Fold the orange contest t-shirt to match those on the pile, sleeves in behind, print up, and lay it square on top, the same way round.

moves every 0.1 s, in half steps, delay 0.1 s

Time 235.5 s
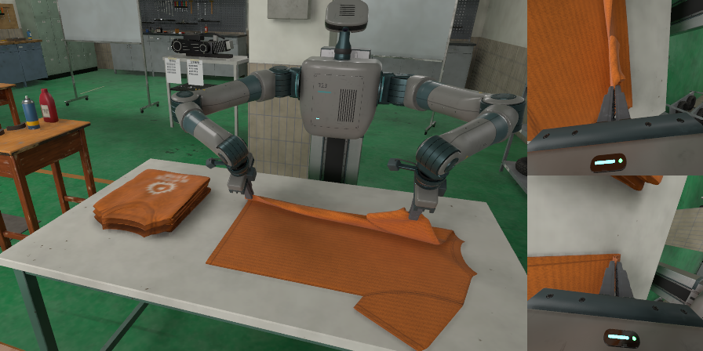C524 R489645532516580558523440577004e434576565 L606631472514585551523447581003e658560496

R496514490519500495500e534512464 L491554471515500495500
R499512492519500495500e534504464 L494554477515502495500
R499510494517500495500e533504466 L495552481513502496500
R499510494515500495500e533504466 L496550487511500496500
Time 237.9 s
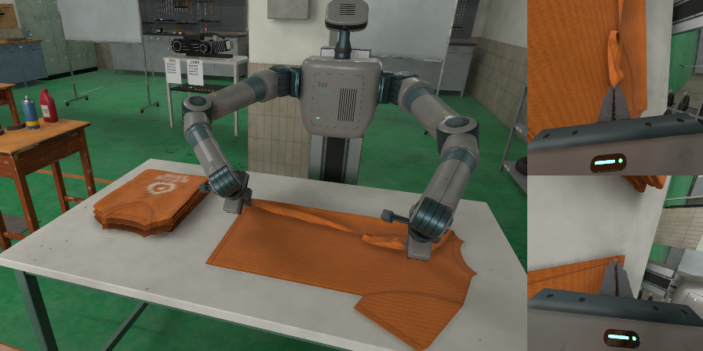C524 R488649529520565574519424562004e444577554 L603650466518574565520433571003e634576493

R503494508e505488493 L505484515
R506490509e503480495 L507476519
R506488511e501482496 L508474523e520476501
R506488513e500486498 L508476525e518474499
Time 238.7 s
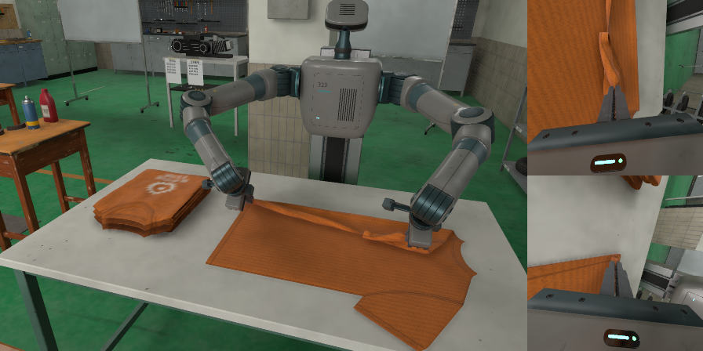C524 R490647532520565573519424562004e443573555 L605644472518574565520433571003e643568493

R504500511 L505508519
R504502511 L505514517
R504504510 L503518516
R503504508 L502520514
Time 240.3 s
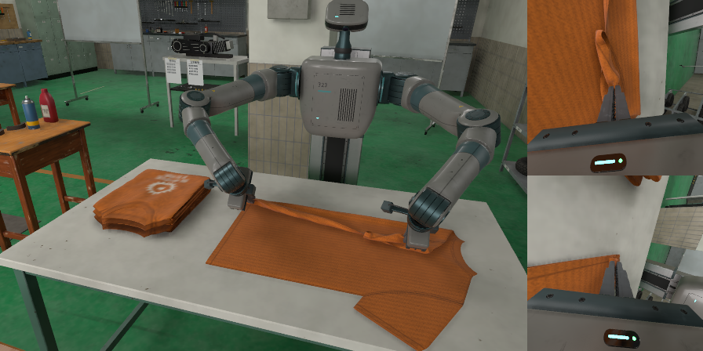C524 R491649534520565573519424563004e441573556 L606648476518575563520434572003e649569494

R502492512492500501500 L506444521487500504500
R502490512492500501500e492496503 L507438527487500504500e553448511
R502490512490500502500e486488513 L506434534485500505500
R504490511490500502500e488488512 L509434539483500505500
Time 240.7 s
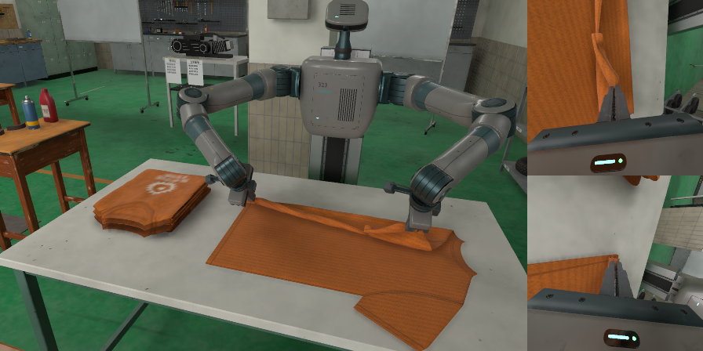C524 R491647535519569570520428566004e439571558 L607638480516581556522441578003e659560496

R505490515489500504500e485484517 L511434543481500507500
R505488515489502504500e484482515 L516436548481500507500
R505490515489502504500 L518440556479500508500
R504490513488500502500 L521444561479500506500
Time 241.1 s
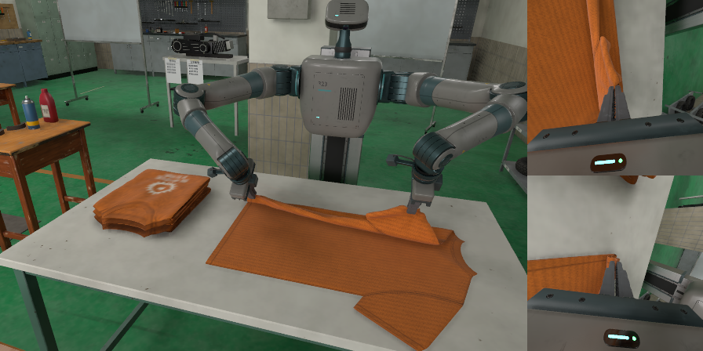C524 R492646538518574565522433571004e435568562 L610628487513588546524452584003e671551501

R502486512488500502500 L521444565479500506500
R502488512488500502500 L522450569481500505500
R502488514490500504500 L520456570483500505500e561470536
R502490512490500504500 L518462568485500505500
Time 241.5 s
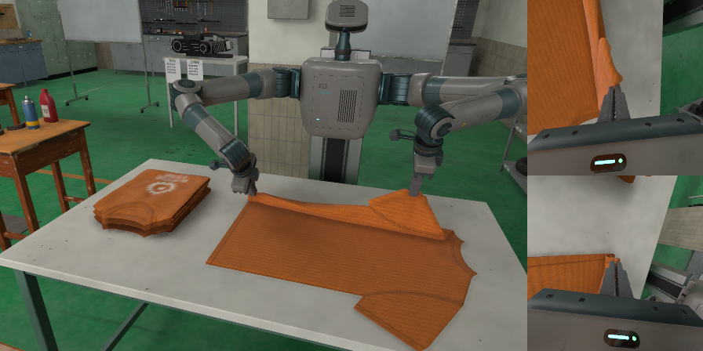C524 R492644539517578560523438575004e433565565 L613620498510593535525464590003e684546508

R502490510490500504500 L517468564485500505500
R502494510492500501500 L516476558487500504500
R501494508494500501500 L514484548489500504500
R501496504 L507494527496500503500
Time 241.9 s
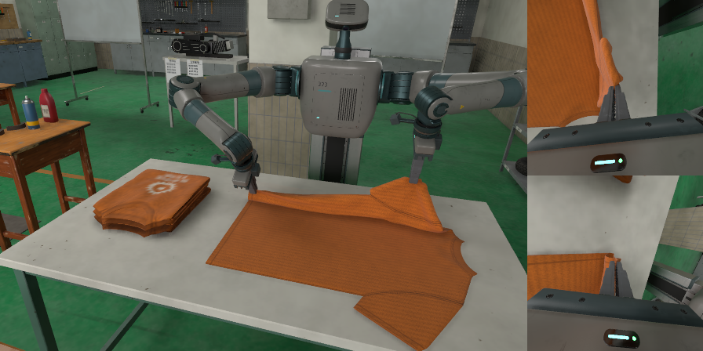C524 R492643541516581556523442578004e431563567 L616615508508596527526472592003e692543513

R498500500500500500500 L501508504502500500500
R497504496504500499500 L496516487508500499500
R497506494506500499500 L494522477510500496500
R497506494508500499500 L491524471511500496500
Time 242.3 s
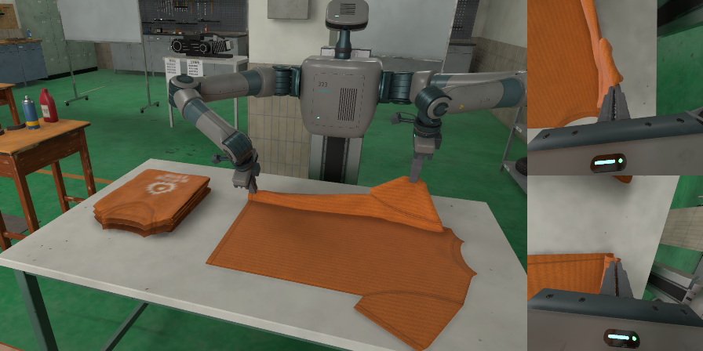C524 R492644540516581557523441577004e432563566 L616618507508595530526469592003e691545512

R499504494508500497500 L489528469511500496500
R499504494508500497500 L488532466513500496500
R499504492508500497500 L487536462513500496500e456518471
R499506492510500498500 L487540458513500496500e452520470
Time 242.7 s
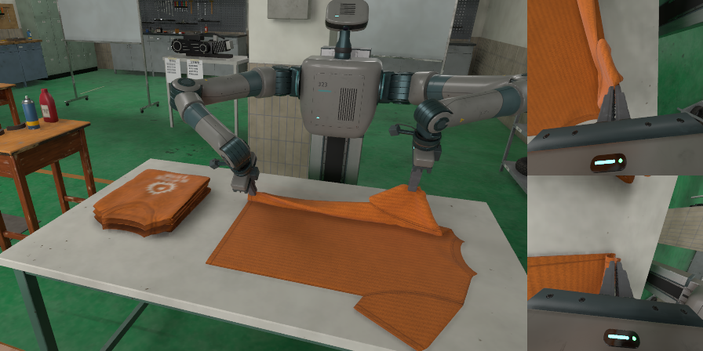C524 R492645539517578561522437574004e433565564 L614623501511592537525461589003e685548508

R499506492510500498500 L486542456513500496500
R497506492512500498500 L484544454515500495500
R497506492510500496500 L486546452515500495500
R497506492510500496500 L486550452517500495500
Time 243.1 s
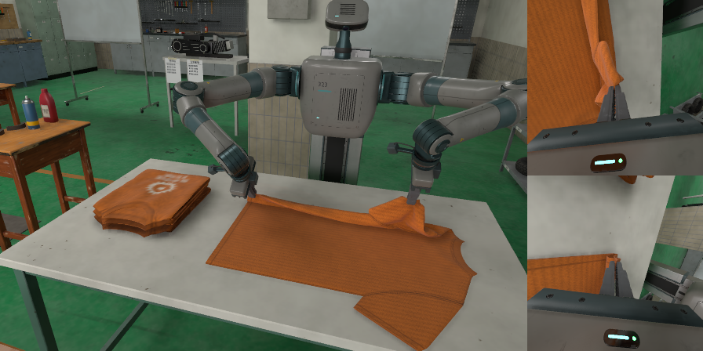C524 R491646537518573565522432570004e436568561 L611630493513588546524452585003e676552503

R497506492508498497500 L488554451517500495500
R497506492508500499500 L488556451517500495500
R497506492508500499500 L487554449515500495500
R497504494508500499500 L486550452515500495500e412544473
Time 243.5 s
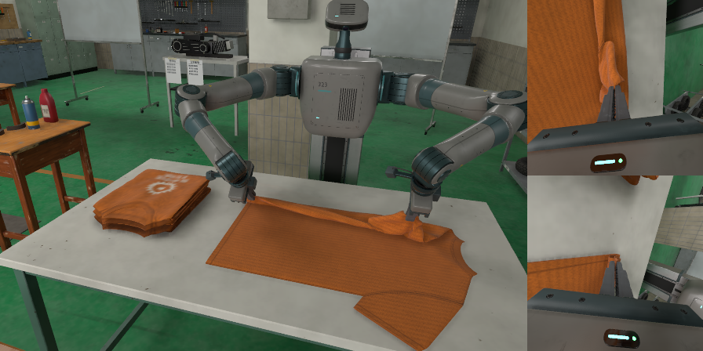C524 R491647536519570568520429567004e438569559 L609639485515583554523444580003e667558499

R497504494506500499500 L486544454513500496500
R499504496506500499500 L487536460513500494500
R499504496506500499500 L488526464510500496500
R499502496506500497500 L488520468508502497500
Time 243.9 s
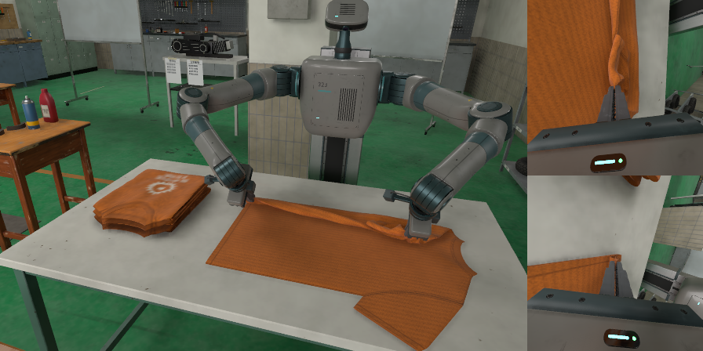C524 R490648534520568571520426565004e440571557 L607646477517577561521436574003e654565495

R499502496506500499500 L491514469506502497500
L494512475
R500500500504498499500 L494508479504500497500
hold
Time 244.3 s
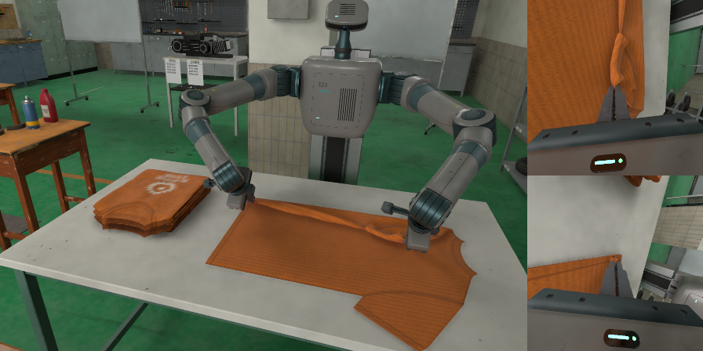C524 R490649533520565573519424562004e442573556 L605649472518574564520433572003e643571493

hold
R500498502
hold
hold
L500498502
